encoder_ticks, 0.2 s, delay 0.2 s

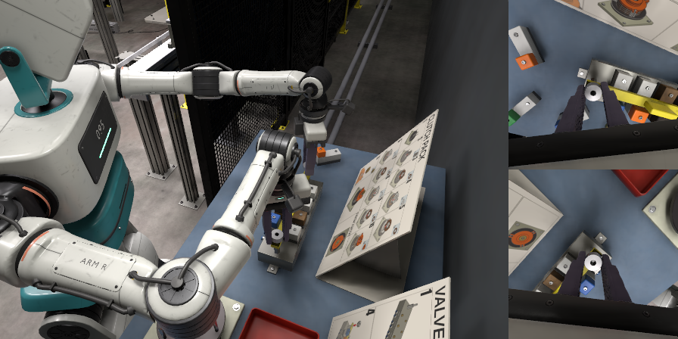R joints 87 27 -82 90 87 -96 -33, 492 -113 952, 0 -1 -100, -100 -9 0, 29. L joints 81 7 -62 46 -116 103 31, 612 113 952, 0 0 -100, -5 -100 0, 28. Torso joints 370. Base. Camera 422 -597 1606, 4 74 -67, 99 -9 -4
3034,2358,1111,3069,3035,951,1673,29,2969,2126,1347,2566,729,3216,2399,28,370,0,0,2048

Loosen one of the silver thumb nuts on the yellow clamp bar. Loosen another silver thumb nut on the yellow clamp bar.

3043,2356,1102,3066,3044,955,1050,0,2949,2111,1417,2563,661,3240,3010,0,369,0,0,2048
